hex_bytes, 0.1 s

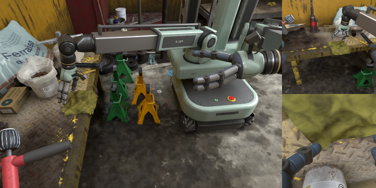R -360 526 605, -25 97 1, -23 -5 -97, 77, tips 0 -20 146, 12 74 147, -12 74 147. L 147 265 388, -96 18 20, 20 0 98, 126, tips 0 75 145, 12 -74 147, -12 -74 147. Camera 1024, -3 68 73, 100 4 0

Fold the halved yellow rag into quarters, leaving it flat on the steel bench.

7EF82183F81E7E47F7635800800800800800800800800800800800800800800800000800800800800800800800800800
